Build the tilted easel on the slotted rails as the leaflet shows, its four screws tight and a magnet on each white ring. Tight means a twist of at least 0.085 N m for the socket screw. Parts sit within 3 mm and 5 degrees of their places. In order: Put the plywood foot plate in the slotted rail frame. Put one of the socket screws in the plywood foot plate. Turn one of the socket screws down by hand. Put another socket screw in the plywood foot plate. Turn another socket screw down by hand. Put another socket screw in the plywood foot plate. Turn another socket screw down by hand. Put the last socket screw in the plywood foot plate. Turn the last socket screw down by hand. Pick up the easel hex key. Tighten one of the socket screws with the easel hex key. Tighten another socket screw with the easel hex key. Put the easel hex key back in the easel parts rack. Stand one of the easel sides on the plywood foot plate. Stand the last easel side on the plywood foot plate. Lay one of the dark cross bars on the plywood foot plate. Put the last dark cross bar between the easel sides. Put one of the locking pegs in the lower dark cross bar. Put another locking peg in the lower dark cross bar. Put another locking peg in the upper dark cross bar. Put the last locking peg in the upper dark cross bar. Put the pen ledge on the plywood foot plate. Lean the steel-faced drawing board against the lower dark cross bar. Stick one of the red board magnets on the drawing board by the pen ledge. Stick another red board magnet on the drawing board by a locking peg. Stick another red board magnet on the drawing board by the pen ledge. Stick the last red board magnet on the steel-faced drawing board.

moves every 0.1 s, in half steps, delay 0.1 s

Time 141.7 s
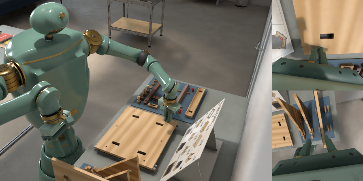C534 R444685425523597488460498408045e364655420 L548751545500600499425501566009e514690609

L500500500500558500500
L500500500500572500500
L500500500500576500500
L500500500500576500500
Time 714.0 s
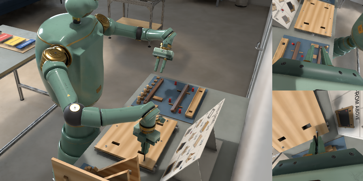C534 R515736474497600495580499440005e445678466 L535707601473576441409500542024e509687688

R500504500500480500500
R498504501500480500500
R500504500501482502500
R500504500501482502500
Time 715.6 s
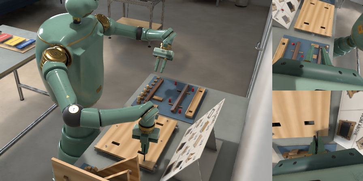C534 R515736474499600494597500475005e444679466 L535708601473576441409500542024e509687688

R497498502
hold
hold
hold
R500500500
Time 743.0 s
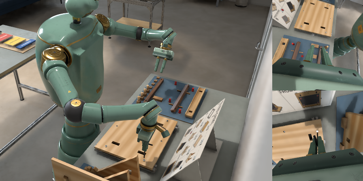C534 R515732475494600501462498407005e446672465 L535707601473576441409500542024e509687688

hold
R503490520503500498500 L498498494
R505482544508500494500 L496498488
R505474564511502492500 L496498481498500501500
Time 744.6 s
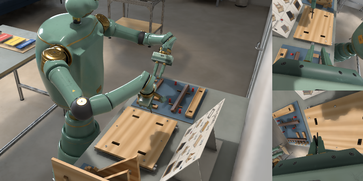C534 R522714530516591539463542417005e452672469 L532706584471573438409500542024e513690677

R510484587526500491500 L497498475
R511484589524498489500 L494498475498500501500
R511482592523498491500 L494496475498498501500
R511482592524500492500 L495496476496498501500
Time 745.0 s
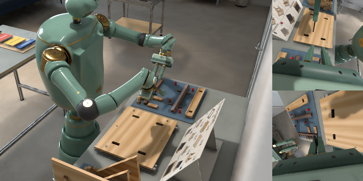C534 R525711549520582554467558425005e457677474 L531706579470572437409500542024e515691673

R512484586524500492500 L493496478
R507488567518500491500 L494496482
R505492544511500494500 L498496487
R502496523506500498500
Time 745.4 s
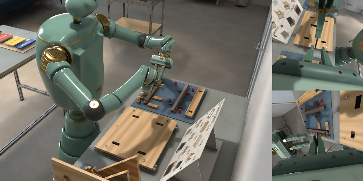C534 R527708565524572565470570435005e461682480 L530705574471571435409500541024e515692670

hold
hold
hold
hold
L496504495
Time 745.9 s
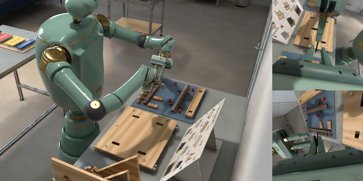C534 R527707567525571566470571436005e462683481 L530705574471571435409500541024e516691669

L494510489
L492516483
L491520482
L491522482
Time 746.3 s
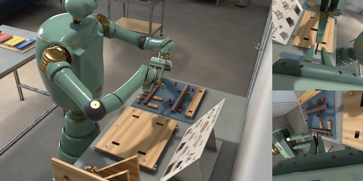C534 R527707566525571566470571436005e462683481 L529708571471571436409500541024e515693668

L491520482
L492514486
L494510492
hold
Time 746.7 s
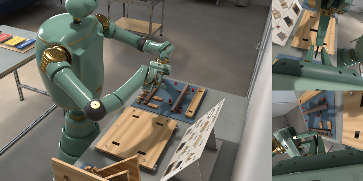C534 R527707566525571566470571436005e462683481 L528712568471571436409500541024e515695665

hold
hold
L499498498500500500496
hold
L498500501500500500496
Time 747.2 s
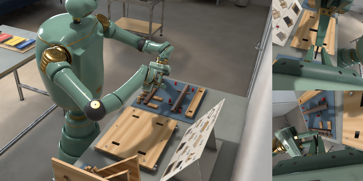C534 R527707566525571566470571436005e462683481 L528712568471571435409500541022e514696665

L498500501500500500496
L498498501500500500496
L500498500500500500496
L500500500500500500496
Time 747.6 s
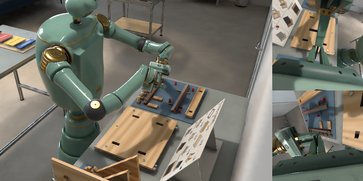C534 R527707566525571566470571436005e462683481 L528712568471571435409500541014e514696665

L500500500500500500497
hold
L497498500500502500497
hold
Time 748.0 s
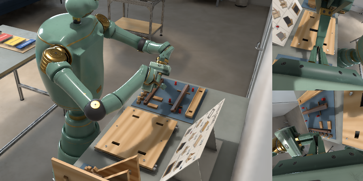C534 R527707566525571566470571436005e462683481 L528712568471571436409500541008e514696665

hold
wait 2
R496488488500500500520 L497498500500500500506
R492476476
R487468470 L498500501
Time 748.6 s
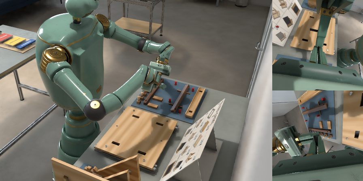C534 R527707566525571566470571436016e462683480 L528712568470571436409500542005e515696665

R486468471
R487470472
R489470476
R492480483
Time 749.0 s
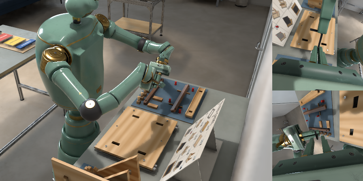C534 R525700559525571566470571436025e458679476 L528712568470571436409500542005e514696665

hold
hold
hold
R490498483494500499516 L502506509503500498500
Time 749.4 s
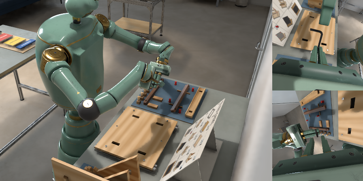C534 R524698557525571566470571436025e457677474 L528712568470571436409500542005e514696665

R480498463486502498500e480488480 L504514515509500496500
R470496443479504498500 L505522524514500492500
R464496432476504501500 L505528531517500492500
R461496424473504500500 L507530532518500491500
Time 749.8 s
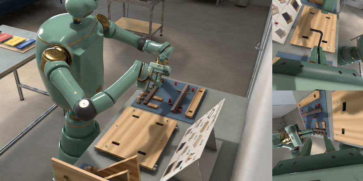C534 R520697550526576560470565430041e453675470 L528715571473575440409500542005e515695666

R461498424473504500500 L507530530518502491500
R461496424473504500500 L508528531520500490500
R461496424473504500500 L507530532520500490500e498498507
R463494423473506500500 L507528532518500491500
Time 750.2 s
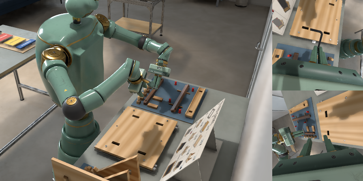C534 R512697534528586543468551420041e444667463 L530722577478584451409500542005e515693669

R462496421473506500500 L507528532518500491500
R462498421473504500500 L507528532518500491500
R462496421471504501500 L507528532518500491500
R463494423471504501500 L507532530518500491500
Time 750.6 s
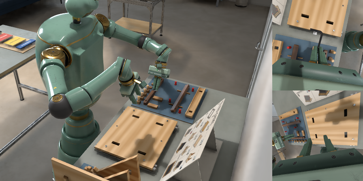C534 R504696518530592525465535413041e433662459 L532728584483591462409501542005e515693670

R464494425473504500500 L506534528518502491500
R462494426473504500500 L502538526517500492500
R461494424472506499500 L501542524517500492500
R461490424472506499500 L499544523517500492500
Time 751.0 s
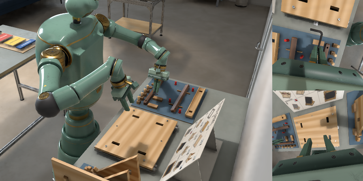C534 R496695502531595505462517409041e423658456 L533735590489596475409501542005e514693671

R460488423473504500500 L498544524517500492500
R460490423473504500500 L499544526516500491500
R461492424473506500500 L499542526516500491500
R462492426473506500500 L499542526517500492500
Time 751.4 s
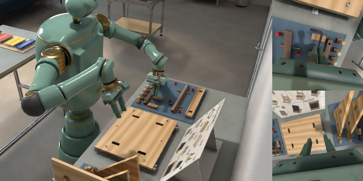C534 R488693485532594485459499409041e411656455 L533745595494599486410501543005e513695671

R463492430473506500500 L499540523515500494500
R471494447478504501500 L499532518511498494500
R481496464486502501500 L500520513508498497500
R490496483 L500510507504500499500
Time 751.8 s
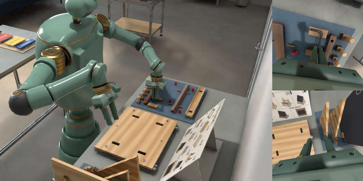C534 R481692471531589467456483412041e401656455 L533754600499600497409501542005e512697670

R495498494
hold
hold
hold
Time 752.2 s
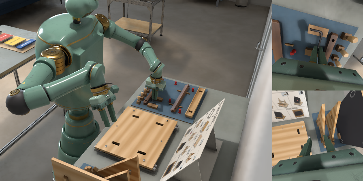C534 R479691469530589465456480413041e399656456 L533755601500600499409500542005e512697670

hold
L498502501
L497506500
L496508501502500499500
L497508502
L497510502
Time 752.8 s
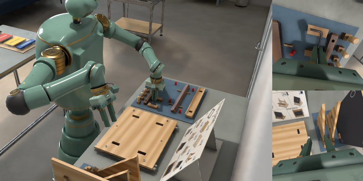C534 R479691469530589465456480413041e399656456 L533756601500600499409500542005e512698670

L497508502
L497506500
hold
hold
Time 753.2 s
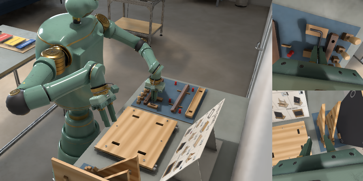C534 R479691469530589465456480413041e399656456 L532758601500600499409500542005e511699670

hold
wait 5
L498486501500500500514
L498472501
L501466502
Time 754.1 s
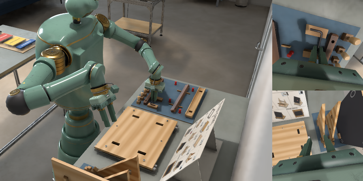C534 R479691469530589465456480413041e399656456 L532757601500600499409500542019e511698670

L500470500
L499468498
L499470498
L499480498
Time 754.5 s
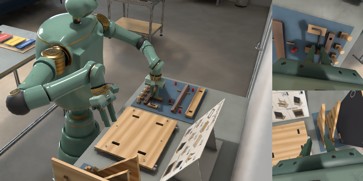C534 R479691469530589465456480413041e399656456 L532751601500600499409501542019e513695671

hold
hold
hold
L504490495492500503540
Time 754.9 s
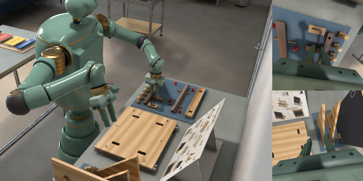C534 R479691469530589465456480413041e399656456 L532748601500600499409500542019e514693671

L507480490485500506540
L509472488477500509540
L510466487472500513540
L512462483471500514540
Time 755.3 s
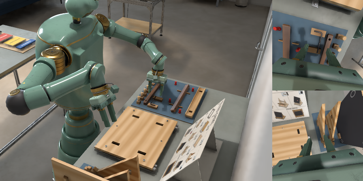C534 R479691469530589465456480413041e399656456 L533744599496599490409501542060e513693673

L514462482470500513518
L516460481468500514500
L515458484468500514500
L515458484470498513500
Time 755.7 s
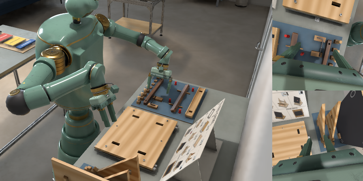C534 R479691469530589465456480413041e399656456 L537735595484593465409500542110e512692677

L515456484470498513500
L515456484471500514500
L514460485471500514500
L509470488476500511500
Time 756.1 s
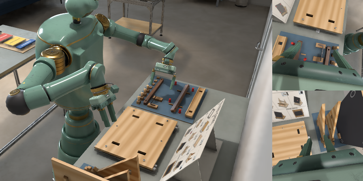C534 R479691469530589465456480413041e399656456 L540727592477583449409500542110e512692678

L505480494485500506500
L503490498492500503500
hold
hold
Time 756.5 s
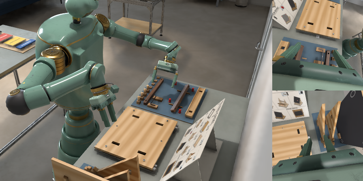C534 R479691469530589465456480413041e399656456 L541722590472574439409500542110e511693678

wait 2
R502512489502500499500 L488502481
R502528476504498495500 L477504459500502497500
R505546464507498492500 L468506439501504494500
R506554458508498491500 L465508429501506494500
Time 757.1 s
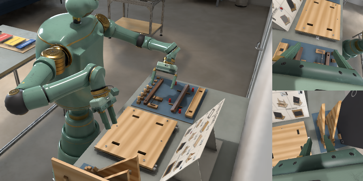C534 R480694466532589466456482412041e397656456 L539723586472574439409501542110e511694676

R507560455508498491500 L463510420501506494500
R508560454509498488500 L464508417500504493500e505524439
R507560452509498488500 L462506421500504493500
R504558455507498490500 L462504426501504494500
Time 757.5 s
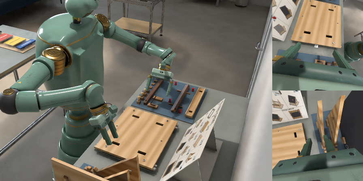C534 R482707457538588472456490411041e390657457 L532725570473576440411505546110e513698665

R506556458507496490500 L462506426499506496500
R511554462507498490500 L462508426498506494500
R516548471505498494500 L461508424500504493500
R518544484 L463508423501504494500
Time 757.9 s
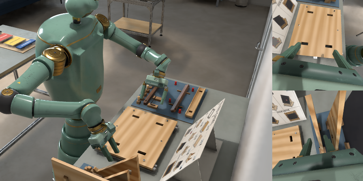C534 R484719448544587478457499410041e388657458 L523727553474577441413508549110e514701652

R520540490 L463508423501504494500
R521542492 L464506425500506493500
R521540492 L463504423500506493500
R518540491 L462504426498504494500
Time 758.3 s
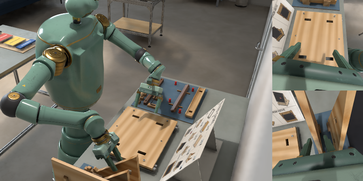C534 R488728445545587479458500409041e393660457 L516728537475578443416512552110e512701637

R514530492 L471504444499502496500
R509520496 L483502463500502497500
L492500483
L499500496499500498500
